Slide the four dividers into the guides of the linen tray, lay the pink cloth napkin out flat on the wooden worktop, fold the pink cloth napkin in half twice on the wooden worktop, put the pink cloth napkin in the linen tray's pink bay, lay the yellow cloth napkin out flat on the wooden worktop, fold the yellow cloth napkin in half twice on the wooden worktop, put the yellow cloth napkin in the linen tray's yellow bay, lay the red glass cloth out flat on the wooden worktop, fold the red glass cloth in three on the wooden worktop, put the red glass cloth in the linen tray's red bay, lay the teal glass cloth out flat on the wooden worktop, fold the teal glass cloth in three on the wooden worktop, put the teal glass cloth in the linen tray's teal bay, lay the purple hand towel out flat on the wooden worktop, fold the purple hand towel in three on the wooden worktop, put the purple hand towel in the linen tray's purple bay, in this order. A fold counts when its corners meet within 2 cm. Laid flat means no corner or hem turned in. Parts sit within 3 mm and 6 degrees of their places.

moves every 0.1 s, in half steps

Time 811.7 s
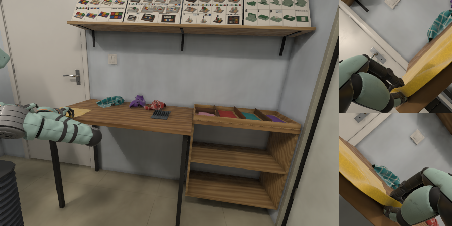C515 R343581506510575565510434575000t513534603i517545604m504545603e406583441 L288581514509575565489566425000t512466603i520458604m503457604e207579471

Rt502515494
hold
Rm500498500
Ri500488495
Rt502515493
Rt502516493m500497499
Ri499488495
hold
Ri498488495
hold
Ri498488495
Lt502487495i497507497m501503499
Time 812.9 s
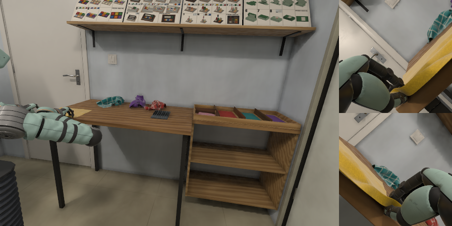C515 R343582506510575565510434575000t513534603i518544605m503543603e406583441 L288581514509575565489566425000t512466603i520458604m503457604e207579471

L500496496t501496499i497500499m500498500
Rt502517493 Lt501503501i498495501m500495501
Lt501504501i499494501m500495501
Rm500497499 Lt501505501m500496501
Li500497500
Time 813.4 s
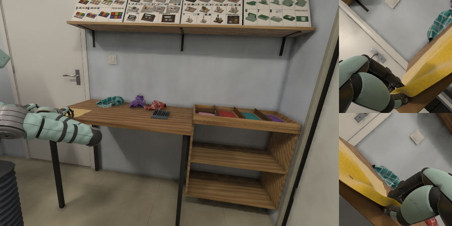C515 R343582506510575565510434575000t513535603i520544605m503543603e406583441 L288581514509575565489566425004t513469604i518452606m503452605e207579471

Ri496488495 Lt500507500i500494500m500494500
L498498496t500502500i500498500m500498500
Ri498487494 L497498492t500505500i500495500m500495500
Ri502486494 L499498488t500502500i500498500m500498500
Rt504517493 L499498488t500503500i500497500m500497500
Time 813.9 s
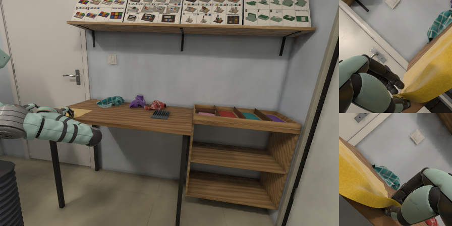C515 R343582506510575565510434575000t512535603i517545605m503543604e406583441 L287581513509575565489566425016t512475604i518446605m503446605e207579471

L497500488
Rm501496498 L497500490
Ri494490496 L499498492
Ri494491496 L499498494
Ri496489495 L500498496
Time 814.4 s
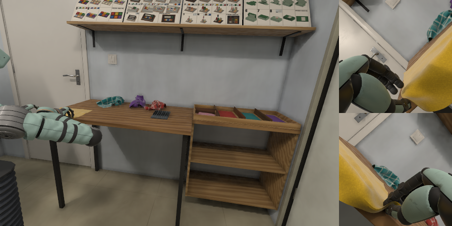C515 R343582506510575565510434575000t510537603i518542605m504544604e406583441 L287582511509575565489566425019t512476604i518445606m503445605e207581470

hold
hold
Ri494492496
hold
Ri496490495
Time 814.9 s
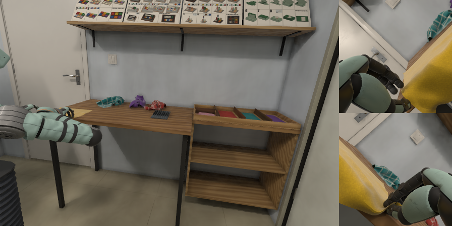C515 R343582506510575565510434575000t509537602i517541605m504546605e406583441 L287582511509575565489566425019t512476604i518445606m503445605e207581470

hold
hold
hold
hold
hold
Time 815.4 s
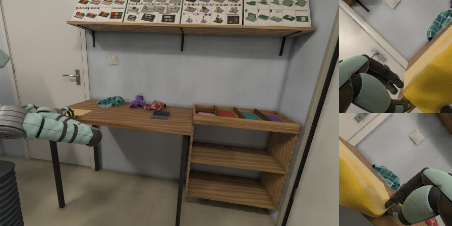C515 R343582506510575565510434575000t508537602i516541605m503546605e406583441 L287582511509575565489566425019t512476604i518445606m503445605e207581470

hold
L498484498496500500500
L496470502490500501500
L497460506486500504500e508474517
L499460512480500504500e513468521
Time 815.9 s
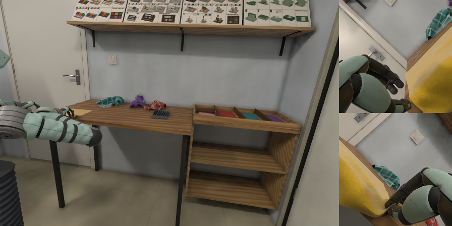C515 R343582506510575565510434575000t508537602i516541605m503546605e406583441 L286577512508580560488560421019t512476604i518445606m503445605e208578472

L503466522476500505500
L506474532472500505500t500501500i500499500m500499500
L509484539470500504500
L511490545470500504500m500499500
L512492547470500504500
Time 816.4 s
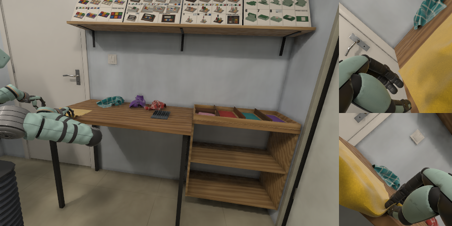C515 R343582506510575565510434575000t508537602i516541605m503546605e406583441 L288573521504593536486537408020t512477604i518444606m503444605e214569478

L512492547470500504500t500501500
L514496547470500504500
L514502547470500504500
L513508545470500506500
L511510541472500505500
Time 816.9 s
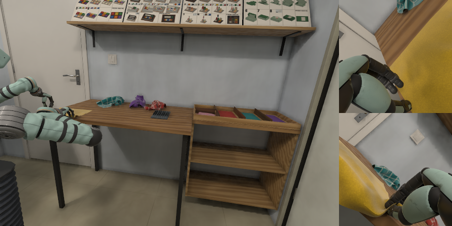C515 R343582506510575565510434575000t508537602i516541605m503546605e406583441 L291573533501599510485510402021t512478604i518444606m503444605e224563483

L511512539472500503500
L508514535472500503500
L507516525482500504500
L504516514494500503500
L500514504
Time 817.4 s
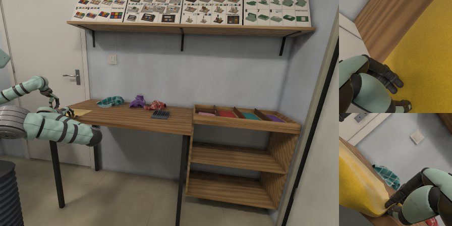C515 R343582506510575565511434575000t508537602i516541605m503546605e406583441 L294578541497599486485486402021t512478604i518444606m503444605e234560485

L498510500
L498504498500500500500
hold
L500498498
hold
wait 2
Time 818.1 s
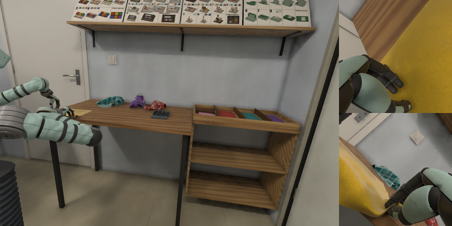C515 R343582506510575565510434575000t508537602i516541605m503546605e406583441 L294580542497599486485486402021t512478604i518444606m503444605e234561485

L500500498
hold
L500500498
L500496498i500499500
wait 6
L502498500
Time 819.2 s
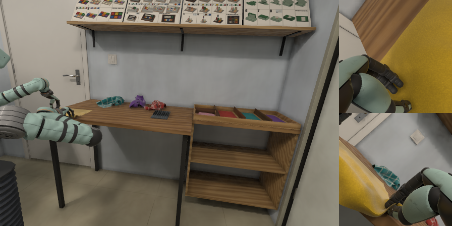C515 R343582506510575565510434575000t508537602i516541605m503546605e406583441 L294581542497599486485486402021t512478604i518443605m503444605e235561485

L507498505
L509500507
L509500507
L507498507
L507498509m500499500
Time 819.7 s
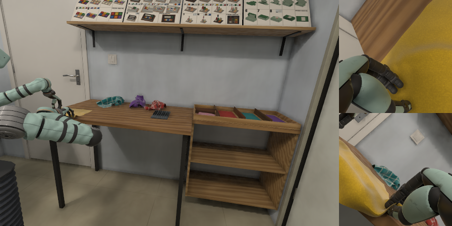C515 R343582506510575565510434575000t508537602i516541605m503546605e406583441 L296581544497599486485486402021t512478604i518445605m503444605e238560485

L509498509
L509498507i500498500
L509498507
L509498507i500497500
L509498507i500497501
